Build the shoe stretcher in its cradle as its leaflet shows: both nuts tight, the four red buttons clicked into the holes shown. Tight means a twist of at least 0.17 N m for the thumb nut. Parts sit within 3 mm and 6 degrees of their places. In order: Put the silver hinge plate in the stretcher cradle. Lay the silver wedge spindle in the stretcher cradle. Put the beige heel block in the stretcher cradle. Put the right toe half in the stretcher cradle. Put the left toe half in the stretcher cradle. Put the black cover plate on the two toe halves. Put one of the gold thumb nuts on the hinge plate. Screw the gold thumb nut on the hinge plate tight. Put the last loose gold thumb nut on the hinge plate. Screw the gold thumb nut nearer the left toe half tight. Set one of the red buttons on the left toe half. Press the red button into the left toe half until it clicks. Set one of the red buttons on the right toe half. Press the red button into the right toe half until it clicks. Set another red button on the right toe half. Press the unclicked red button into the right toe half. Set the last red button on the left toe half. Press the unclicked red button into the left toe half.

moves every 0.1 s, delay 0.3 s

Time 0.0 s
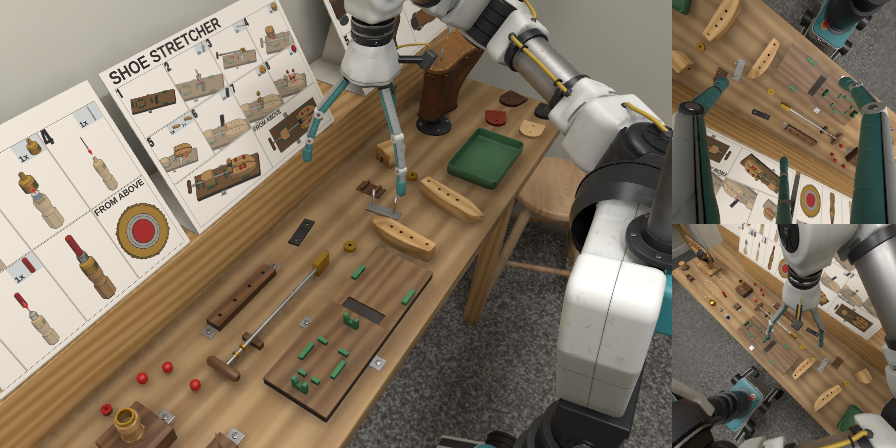C544 R514639437500600500451500413175t500404700i583548700m417548700e570605493

R500499498
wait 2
R501500499e505500501
Re507497501
Re509495501
Re509495501
Re509494500
R500500498e509492500
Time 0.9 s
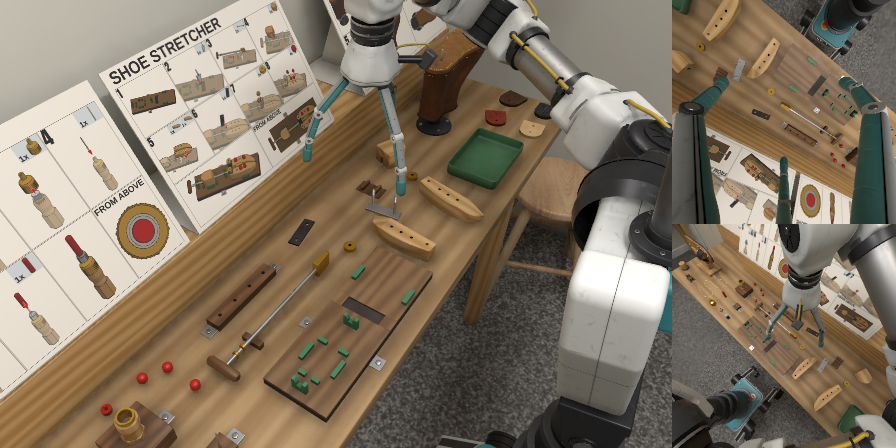C544 R514639437500600500451500413175t500404700i583548700m417548700e571605493

Re510491500
Re510490500
Re511490500
Re511488499
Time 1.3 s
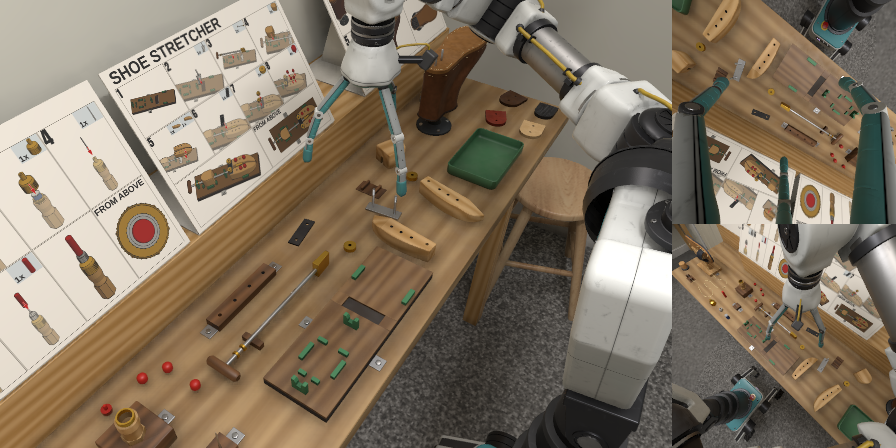C544 R514639437500600500451500413175t500404700i583548700m417548700e573602493

Re512486499
Re512484499
Re511484499
Re511485500
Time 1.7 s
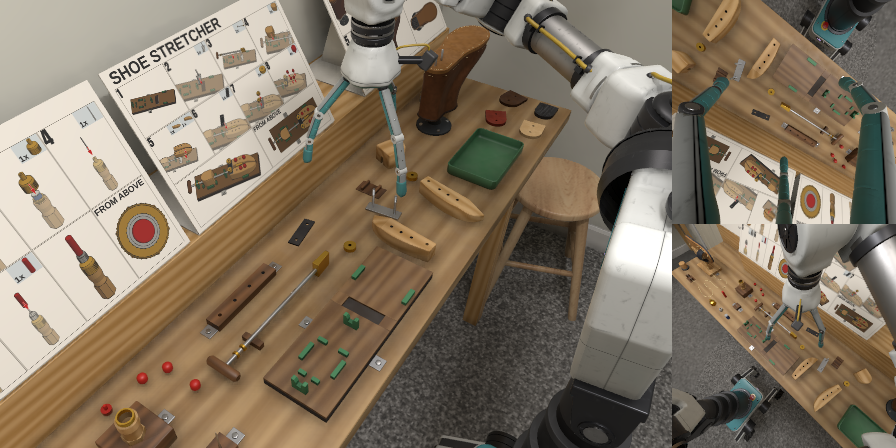C544 R514639437500600500451500413175t500404700i583548700m417548700e575598493

Re510487500
Re509487500
Re509487500
Re509486500
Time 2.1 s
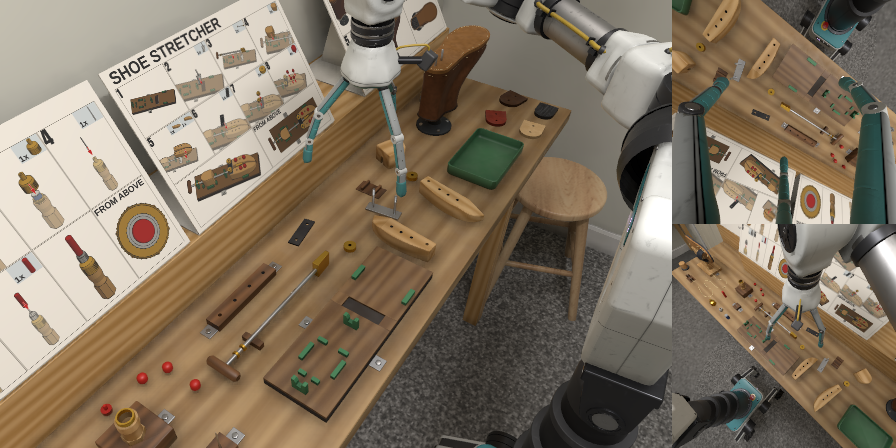C544 R514639437500600500451500413175t500404700i583548700m417548700e578592492

R500498498e508485499
Re508484500
Re508486500
Re508486500
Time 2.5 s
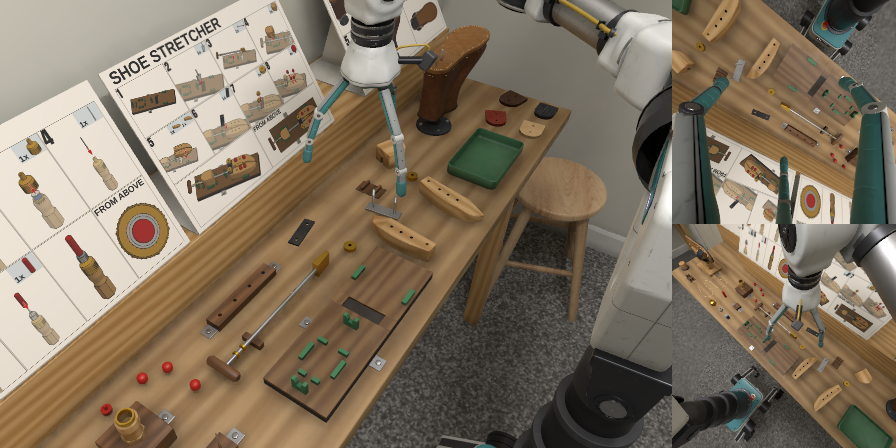C544 R514639437500600500451500413175t500404700i583548700m417548700e580588492

Re507488500
R501498499
Re506491501
Re505492501
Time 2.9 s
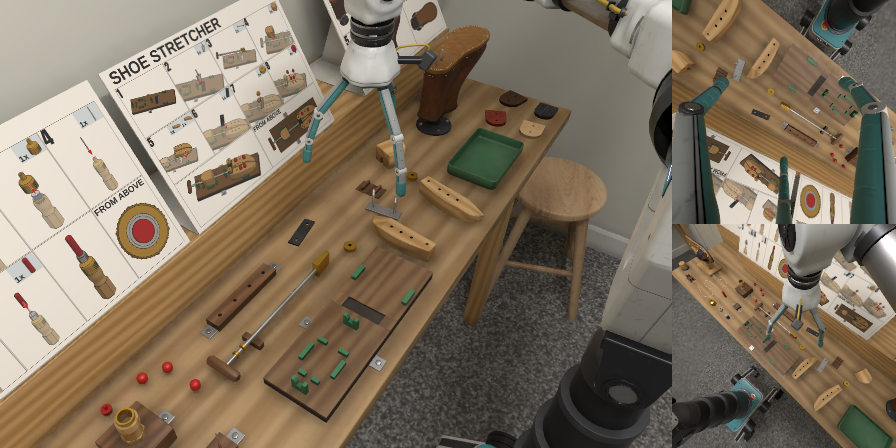C544 R514639437500600500451500413175t500404700i583548700m417548700e582582491

Re505493501
hold
hold
hold
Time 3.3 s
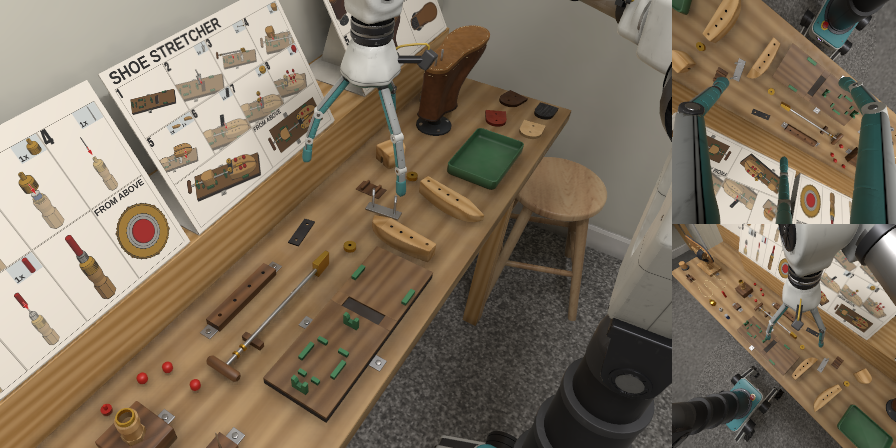C544 R514639437500600500451500413175t500404700i583548700m417548700e583579491

hold
R502503502500492500500t500501500i499500500m501500500
R505510508500482500500t500507500i494497500m506497500
R509520516500468500500t500512500i490494500m510494500
R512526522500457500500t500511500i490494500m510494500
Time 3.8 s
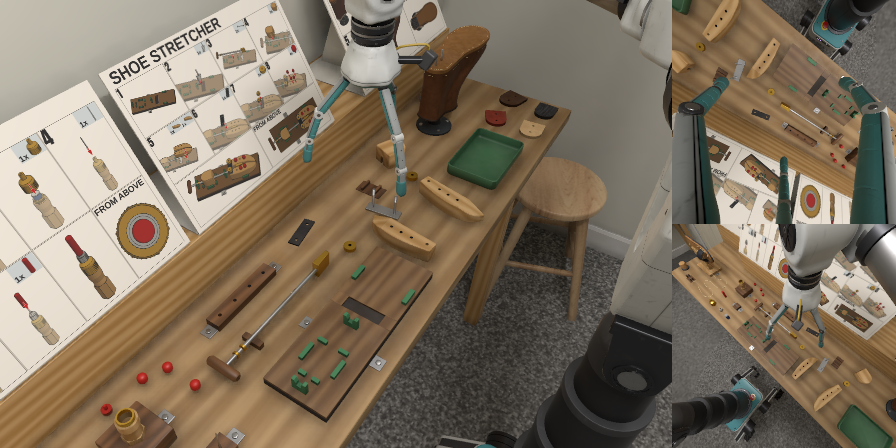C544 R514639437500600499451500413175t500404700i583548700m417548700e583578491

R514531525501450500500t500511500i491494500m509494500
R515534526501446501500t500511500i491494500m510495500e531508507
R515535527501445500500t500511500i491495500m509495500
R514535527500444500500t500511500i490495500m509495500
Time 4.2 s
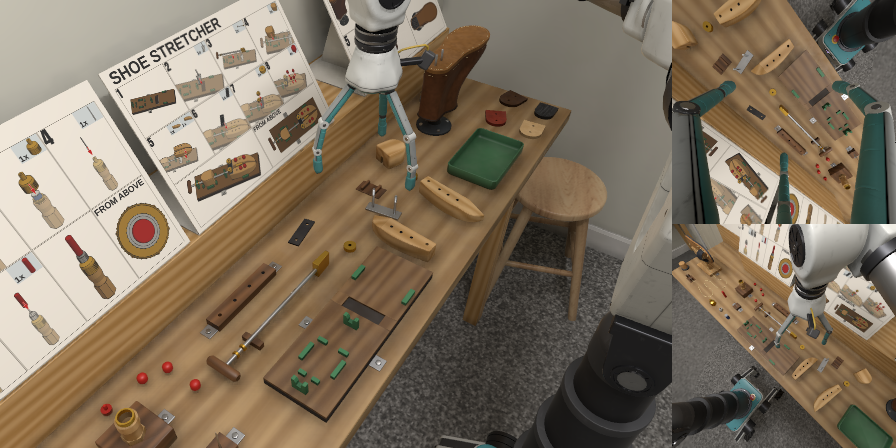C544 R516643441500600499472499404160t500414700i575543700m425543700e588580493

R514535527500444500500t500511500i490495500m509494500
R514535527500444500500t500511500i490495500m509494500
R514534528500444501500t500511500i490494500m510494500
R514534527500444500500t500511500i490494500m510495500
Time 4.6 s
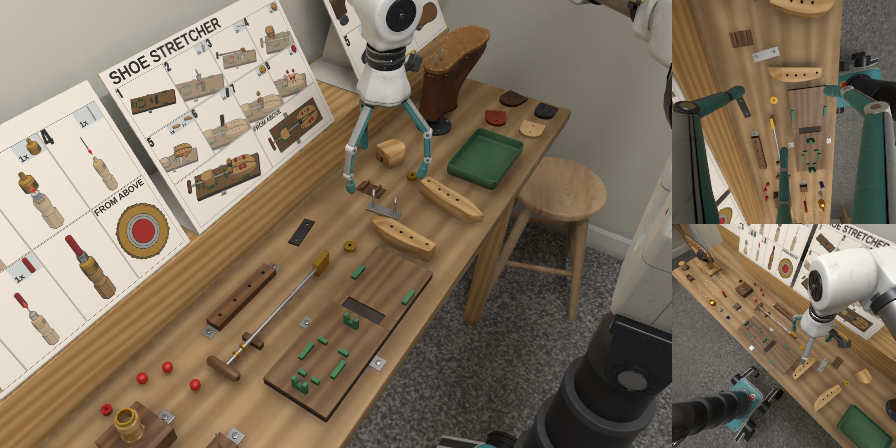C544 R521656451500600500540500408130t500429700i562536700m438536700e598583495

R514534528501444501500t500511500i490494500m510495500
R514535527501445500500t500512500i490494500m510494500e521505501
R514535527501445500500t500512500i490494500m510494500e520503501
R514534526500448500500t500512500i490494500m510494500
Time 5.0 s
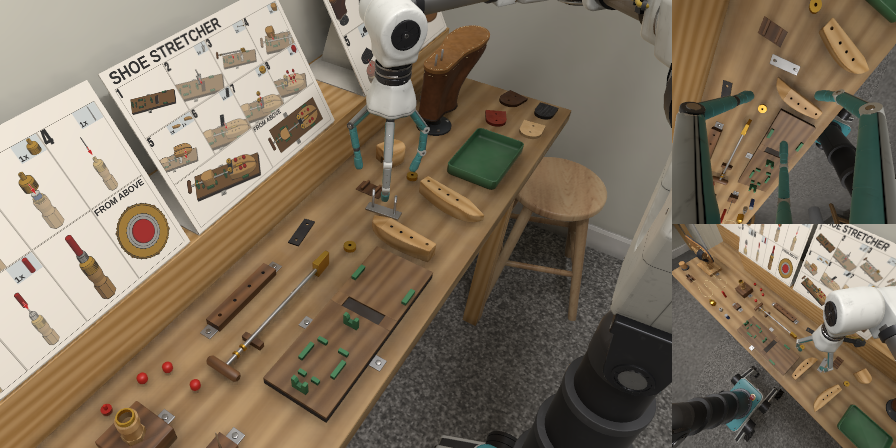C544 R525668461500600500587499451100t500444700i549528700m450528700e606587496

R511530519500461500500t500512500i490494500m511494500
R508524512500475501500t500512500i489494500m511494500
R504515504t500513500i489494500m511494500
R502507501t500513500i489494500m511494500
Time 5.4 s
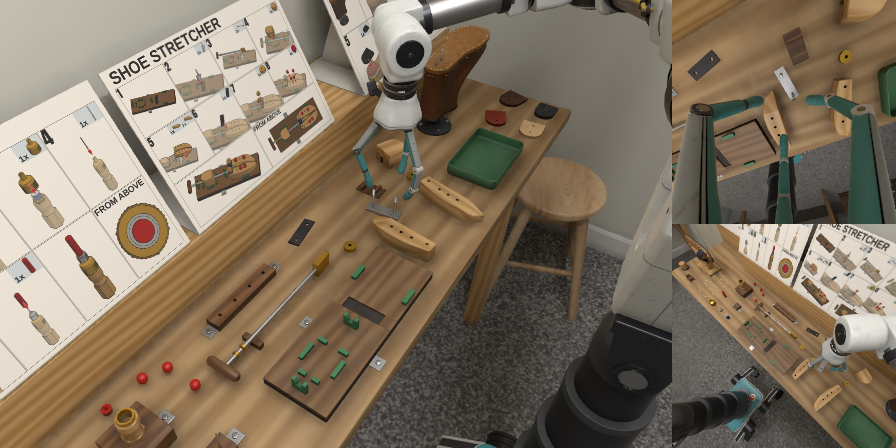C544 R529679470501600500600499504075t500458700i538522700m461522700e612588496

Rt500513500i489493500m511493500
Rt500506500i490494500m510494500
Rt500504500i495497500m505497500
Rt500503499i497499499m503498499
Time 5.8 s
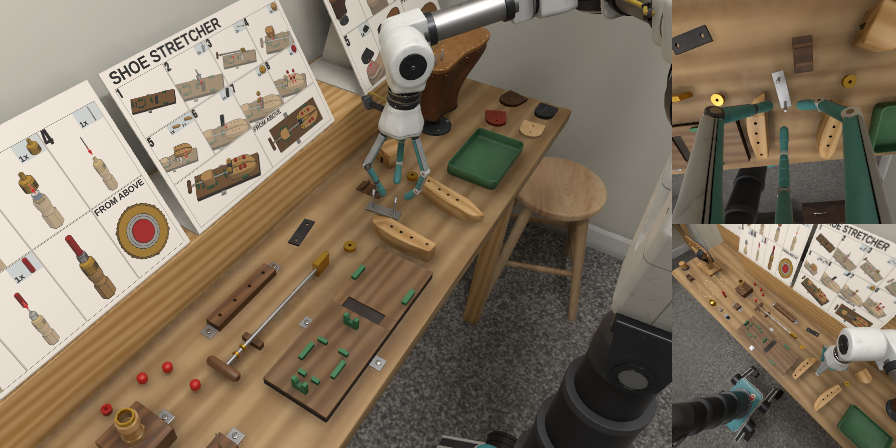C544 R532687474500600500594500533043t500474700i525514700m475515700e614590496

Rt500501500i499499500m501499500
hold
R500497498m501500500
hold
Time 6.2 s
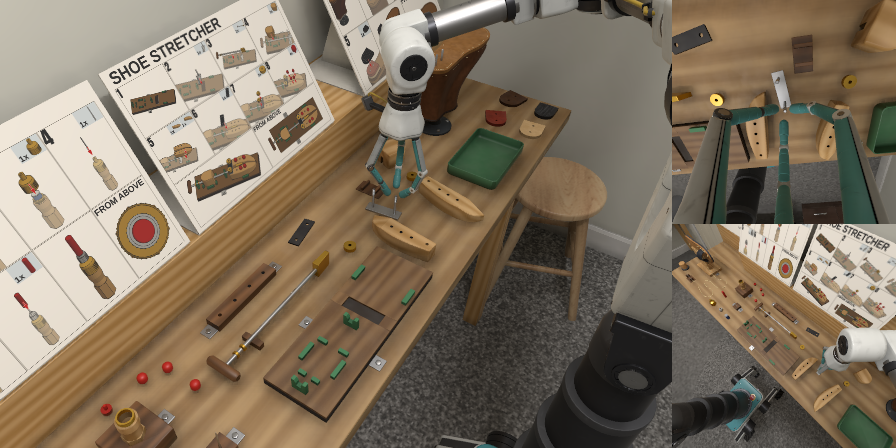C544 R532687474500600500594500533019t500485700i514508700m486508700e614590496

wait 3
R502503498
R504507499
R504516499
R503522499500499500500
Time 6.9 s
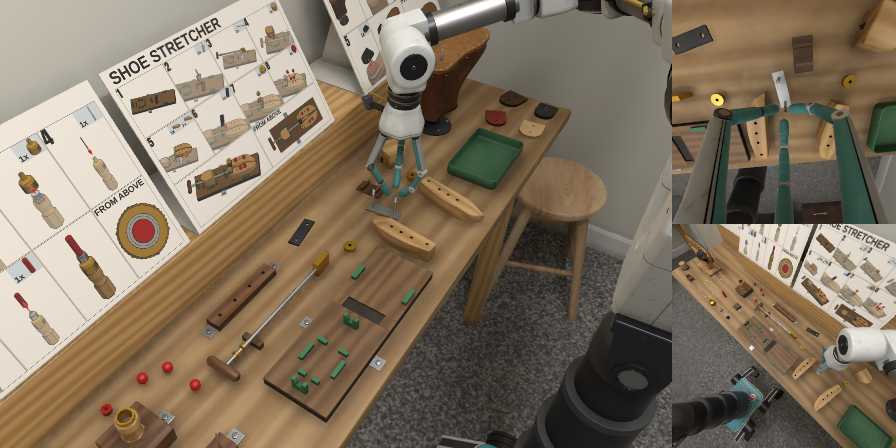C544 R532687474500600500594500533018t500484700i513507700m487508699e614590496

R501526498
R501526498
R501523499
R502518499
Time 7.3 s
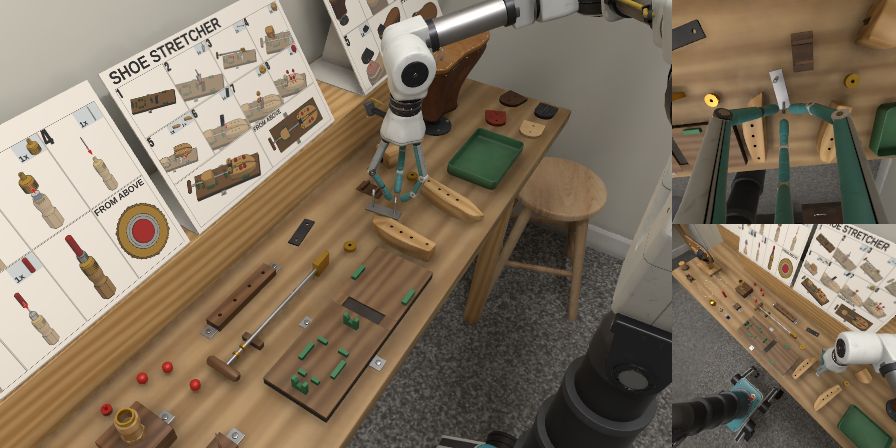C544 R533692474500600500594500533018t500484700i513507700m487508699e614591496

R501511499
R501505499
hold
hold
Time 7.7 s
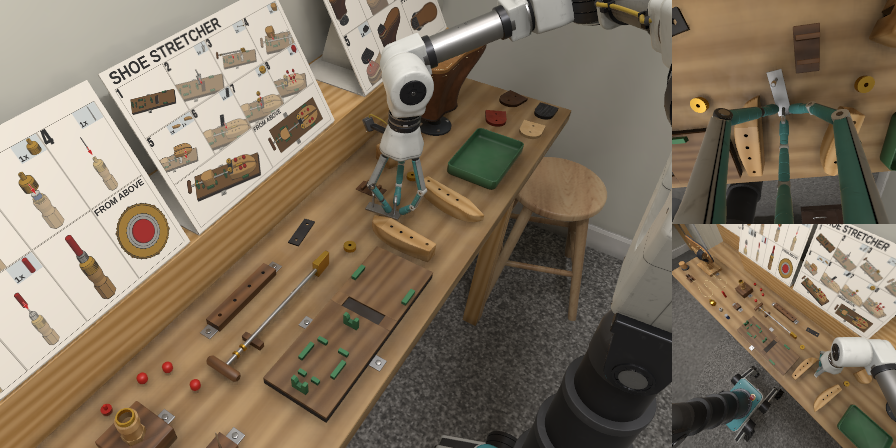C544 R533700474500600500594500534018t500484700i513507700m487508699e613595495

hold
Rt500504500i497499500m502498500
Rt500506500i495497500m504497500
Rt500506500i495497500
Rt500506500i495497500m504498500
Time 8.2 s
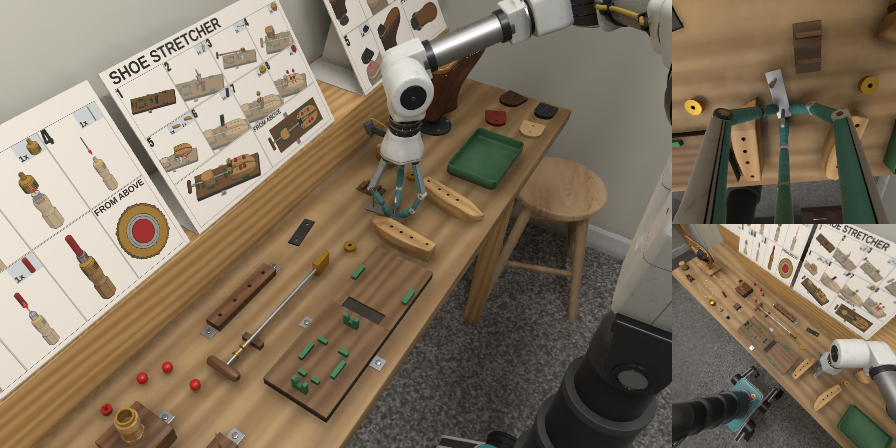C544 R533702474500600500594500534018t500484700i513507700m487508699e613595495

Rt500506500i495497500m504498500
Rt500501499i499499499m504498500
Rm504498500
Rt500503499i497498499m501500500
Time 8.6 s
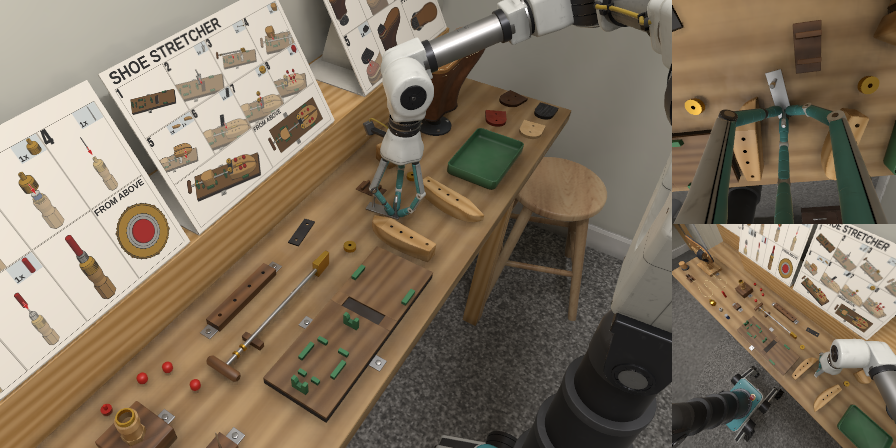C544 R533702474500600500594500534008t500490700i509505700m490505699e613595495

Rt500508498i492495497m505497498
Rt500511497i487493496m509495496
Ri488492495
hold
Rm509495496
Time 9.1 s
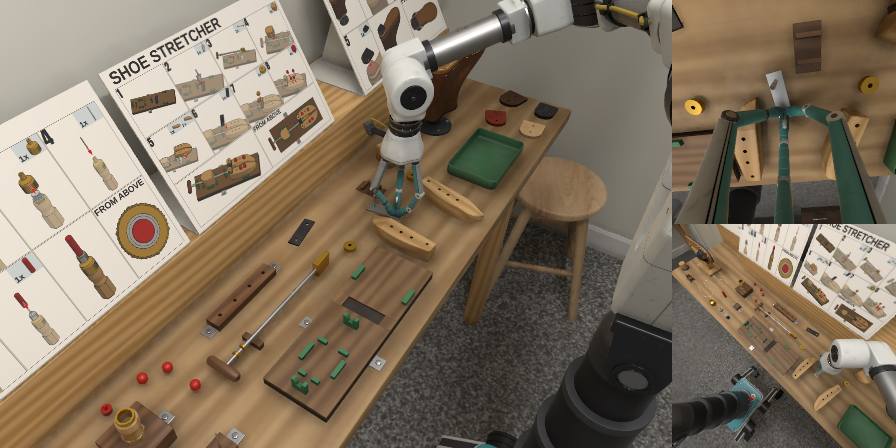C544 R533702474500600500594500534002t500493700i507505700m494504700e613595495

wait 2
R500490499
R500481499
R500471499
R500468496
R497467484501501500500
R494469470501502501500i487490494m510495495e494489502
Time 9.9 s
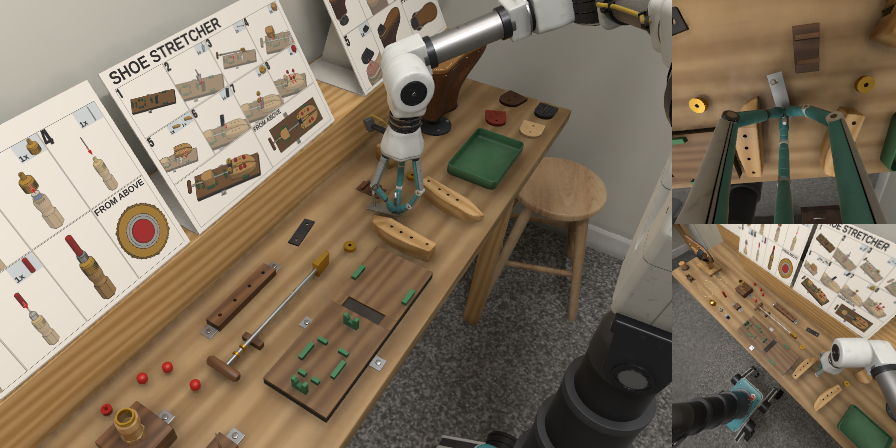C544 R533698474500600500594500534001t500494700i507505700m494503699e613595495

R491478450502503501500t500511496i486489493m512495495
R489488436501504502500t500512496i485489493m513494495
R487496428501504502500
R485500426501504502500m512494495
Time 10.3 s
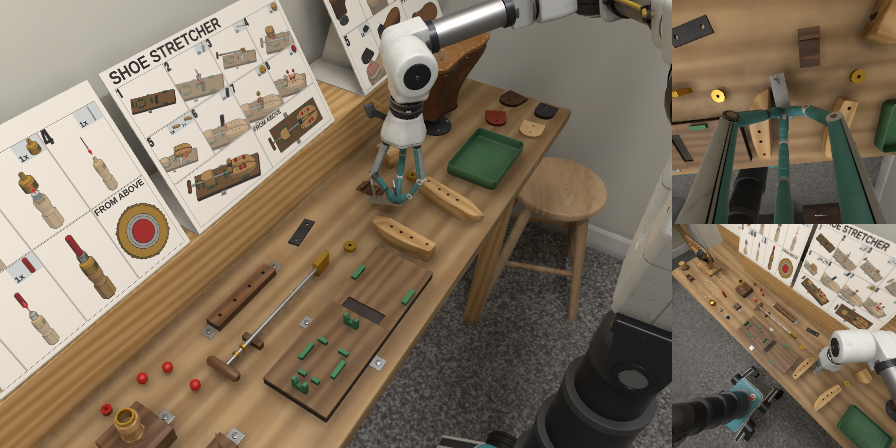C544 R532689471499600501594500533001t500494700i507505700m495503699e614591496

R485501425501503502500
R486501424501503502500
R487500424501503502500e446517480
R486499424501504502500e443516476
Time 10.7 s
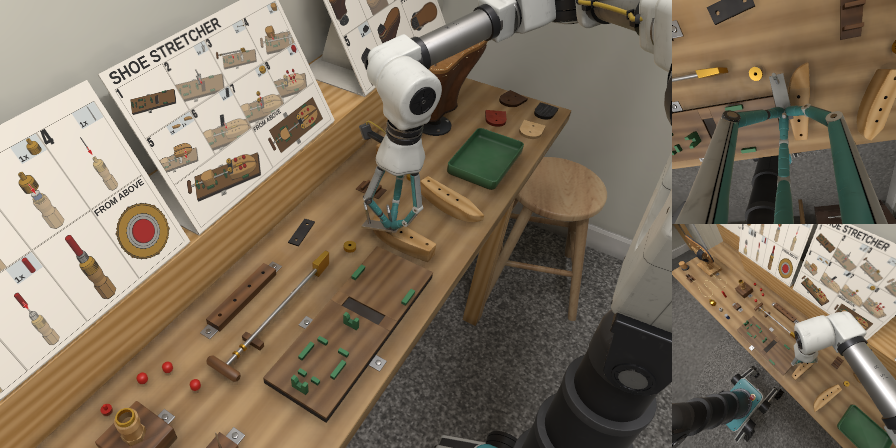C544 R528687446497600503596502528001t500494700i507505700m495503699e602593494

R487500426501504502500
R488501431501503502500
R491506448501502502500
R493509467
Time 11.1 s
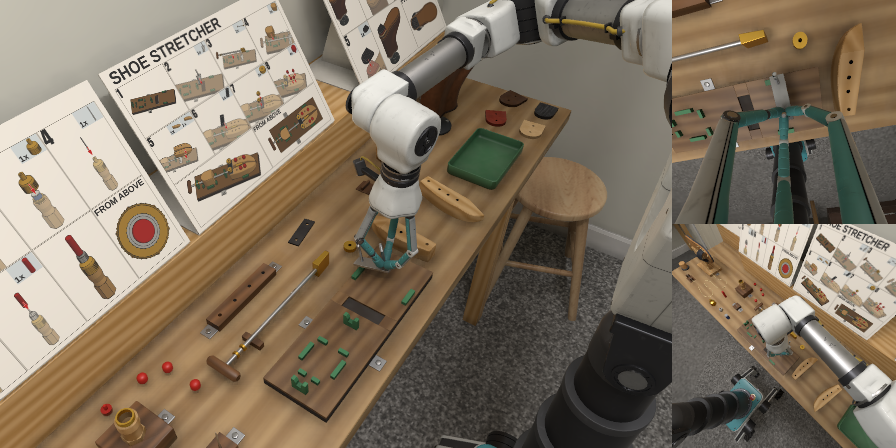C544 R523687421495600504597504524001t500494700i507505700m495503698e583600487

R496508484500501501500
Ri485488492m512495495
hold
hold
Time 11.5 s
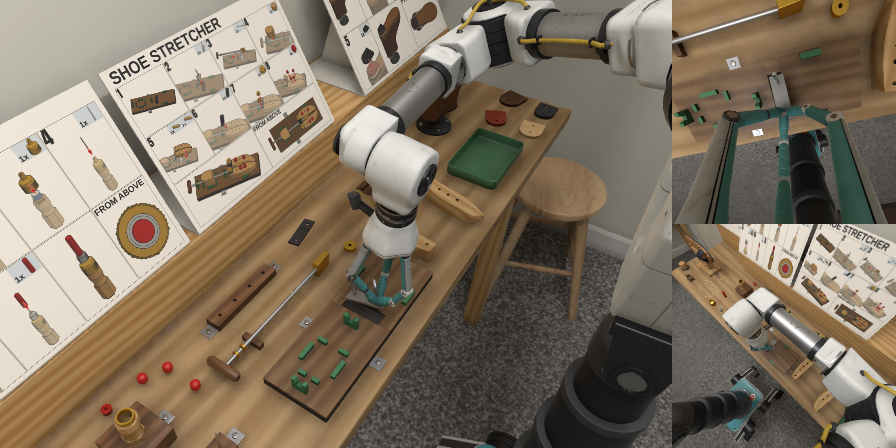C544 R520690405493600505597505522001t500494700i507505700m495503698e568605478

R501499499501500502500
R501498500503500504500
R502499500504500506500
R502499500505501507500
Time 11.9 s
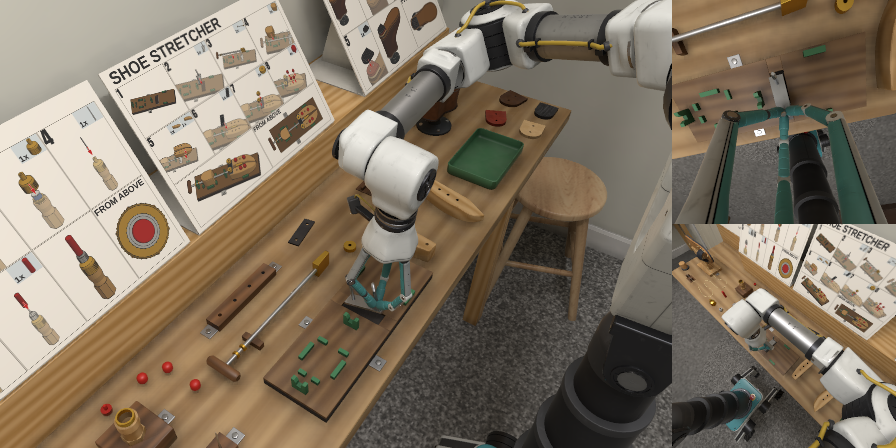C544 R519690404493600505597506522001t500494700i507504700m496503698e568606477

R502502500504501506500
R501505499t501512495m511496496
R500507498
R499507497
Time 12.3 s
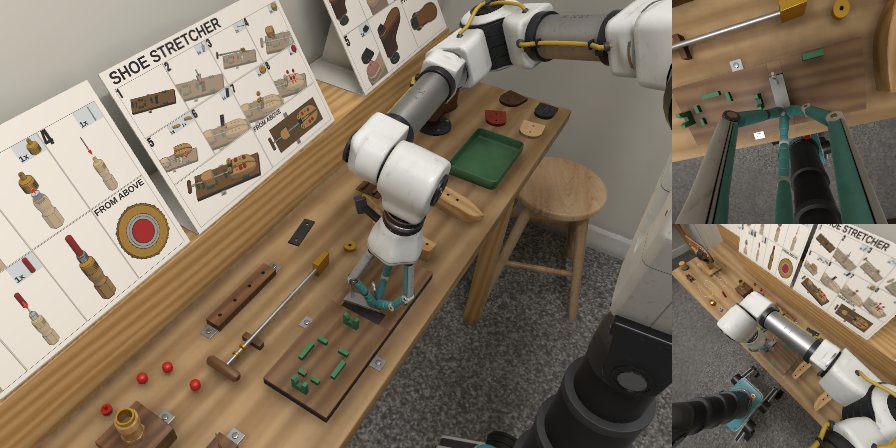C544 R519690405488599508597510522001t500494700i507504700m496503698e568606477

R499505498
hold
hold
hold
